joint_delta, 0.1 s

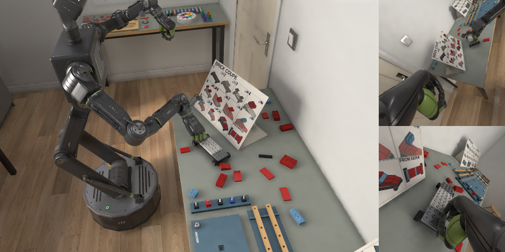R joints 48 34 -65 90 18 -99 109, 528 -262 37, 6 -2 -100, 47 -88 5, 0, tips 17 36 106, 18 58 107, 6 43 74, -10 40 66, -22 39 60. L joints 63 66 -37 113 89 -82 2, 444 270 325, 0 -1 -100, -77 64 -1, 0, tips 17 -42 106, 20 -51 108, 7 -45 64, -10 -42 57, -21 -42 52. Torso joints 467. Base. Camera 389 -1266 1061, 7 73 -68, 99 -14 -5

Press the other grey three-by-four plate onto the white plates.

R493494496482497514500501t500500501i500500501m500500500r500500500l500500500 L502496498496498498499500t504480485i504519485m500500500r500500500l500500500 B500500500
